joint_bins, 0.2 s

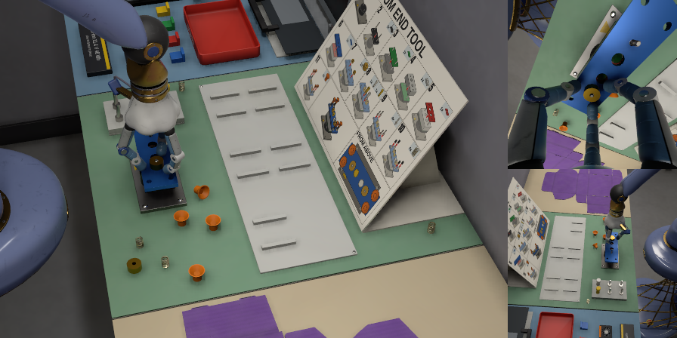R joints 22 11 26 128 -7 42 8, 396 11 94, -1 0 -100, 100 1 -1, 37, tips 0 -27 146, 24 13 146, -22 13 146. Torso joints 539. Base. Camera 231 -1067 1092, 22 69 -69, 95 -30 0

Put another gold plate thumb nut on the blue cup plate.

133 120 131 125 133 138 110 66 128 127 128 128 128 128 128 128 128 128 128 128 128
